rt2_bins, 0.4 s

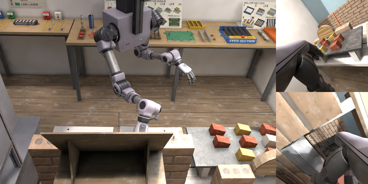R 624 -426 227, -14 -31 -94, 80 -59 8, 65, tips 15 6 124, 24 86 125, 5 86 125, -14 86 122, -35 81 110. L 372 269 192, 34 0 -94, -94 0 -34, 85, tips 15 3 125, 25 -97 126, 5 -97 126, -15 -97 122, -38 -94 107. Base. Camera 1252 -1014 1297, -57 52 -63, 65 76 3

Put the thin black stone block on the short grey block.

0 60 131 131 125 130 125 26 128 122 128 129 134 128 128 134 128 128 134 128 126 136 126 128 128 128 128 128 128 29 128 128 128 128 128 128 128 128 128 128 128 128 128 128 128 128 128 128
